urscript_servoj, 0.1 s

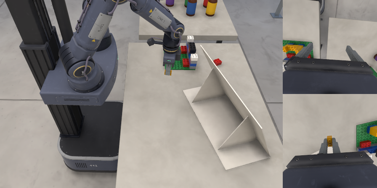R joints -28 36 -12 107 -17 46 40, 426 -92 115, 0 0 -100, 15 99 0, 14. L joints 14 10 -3 114 -24 53 -2, 367 342 163, 0 0 -100, 0 100 0, 110. Torso joints 455. Base. Camera 328 -894 851, -2 67 -75, 100 3 0
servoj([-0.4935, 0.6227, -0.2047, 1.8645, -0.3015, 0.8035, 0.6919]) # right
rq_move(222) # right
servoj([0.2397, 0.1707, -0.0474, 1.9849, -0.4202, 0.9232, -0.0380]) # left
rq_move(0) # left
set_torso([0.455])
set_base([0.000, 0.000, 0.0000])

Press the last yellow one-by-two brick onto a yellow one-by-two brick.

servoj([-0.5679, 0.6913, -0.1772, 1.7939, -0.2890, 0.8286, 0.7471]) # right
rq_move(254) # right
servoj([0.2401, 0.1707, -0.0475, 1.9847, -0.4193, 0.9233, -0.0390]) # left
set_base([0.000, 0.000, -0.0003])
